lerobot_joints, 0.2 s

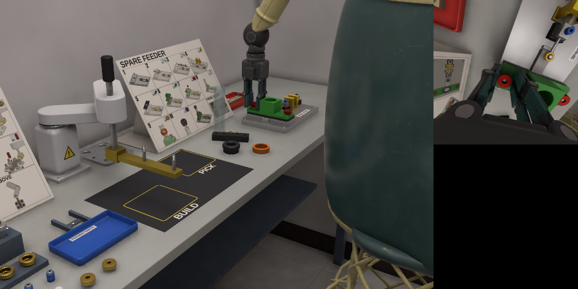R joints 141 31 -9 108 -35 -31 -90, 650 -497 923, 0 0 -100, -100 -5 0, 31. Torso joints 685. Base. Camera -132 960 1449, 50 -78 -38, -84 -54 0
{"j1.pos": 140.6, "j2.pos": 30.7, "j3.pos": -9.0, "j4.pos": 108.1, "j5.pos": -34.6, "j6.pos": -30.6, "j7.pos": -89.5, "grip.pos": 28, "t1.pos": 684.5, "forward.pos": 0.0, "left.pos": 0.0, "turn_left.pos": 0.0}

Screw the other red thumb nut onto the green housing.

{"j1.pos": 141.3, "j2.pos": 35.6, "j3.pos": -5.4, "j4.pos": 108.1, "j5.pos": -44.7, "j6.pos": -34.2, "j7.pos": -108.1, "grip.pos": 28, "t1.pos": 684.5, "forward.pos": 0.0, "left.pos": 0.1, "turn_left.pos": 0.0}
